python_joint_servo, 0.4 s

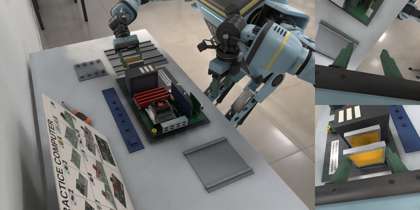R joints 109 46 -88 101 -57 45 -54, 519 -68 87, 0 82 -58, 100 0 0, 69. L joints 139 81 -87 134 107 -103 -15, 345 348 181, 0 0 -100, -94 -35 0, 60. Torso joints 353. Base. Camera 811 910 732, -29 -69 -66, -92 40 -2
right.servo_j([1.908, 0.809, -1.531, 1.768, -0.999, 0.778, -0.946])
right.gripper.move(0.069)
left.servo_j([2.428, 1.410, -1.520, 2.336, 1.871, -1.796, -0.256])
left.gripper.move(0.060)
torso.move(0.353)
base.move(0.000, 0.000, 0.000)

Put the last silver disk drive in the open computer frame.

right.servo_j([1.899, 0.808, -1.532, 1.764, -1.004, 0.776, -0.955])
right.gripper.move(0.058)
left.servo_j([2.428, 1.409, -1.520, 2.335, 1.870, -1.796, -0.256])
